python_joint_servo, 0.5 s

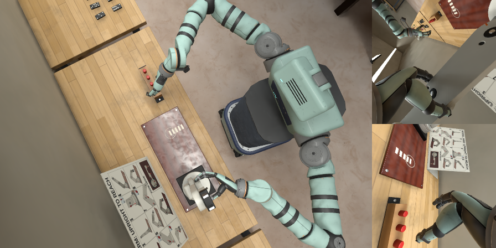R joints 76 80 -47 111 86 -71 17, 609 -266 945, 37 -33 -87, 66 75 0, 70, tips 13 -2 105, 18 80 106, 3 81 105. L joints 78 96 -47 136 27 -38 9, 566 205 1113, 99 14 0, -14 99 0, 66, tips 13 0 105, 18 -79 106, 4 -79 106. Torso joints 141. Base. Camera 591 94 2055, -5 -14 -99, -94 34 0
right.servo_j([1.334, 1.388, -0.829, 1.937, 1.505, -1.242, 0.291])
right.gripper.move(0.070)
right.move_thumb(0.013, -0.002, 0.105)
right.move_index(0.018, 0.080, 0.106)
right.move_middle(0.003, 0.081, 0.105)
left.servo_j([1.363, 1.676, -0.819, 2.366, 0.474, -0.664, 0.150])
left.gripper.move(0.066)
left.move_thumb(0.013, 0.000, 0.105)
left.move_index(0.018, -0.079, 0.106)
left.move_middle(0.004, -0.079, 0.106)
torso.move(0.141)
base.move(0.000, 0.000, 0.000)

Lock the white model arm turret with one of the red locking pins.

right.servo_j([1.267, 1.372, -0.840, 1.945, 1.415, -1.182, 0.296])
right.gripper.move(0.039)
right.move_thumb(0.013, 0.020, 0.104)
right.move_index(0.018, 0.064, 0.106)
right.move_middle(0.004, 0.068, 0.105)
left.servo_j([1.369, 1.672, -0.820, 2.368, 0.484, -0.676, 0.148])
left.gripper.move(0.051)
left.move_thumb(0.012, -0.037, 0.100)
left.move_index(0.017, -0.056, 0.105)
left.move_middle(0.004, -0.067, 0.105)
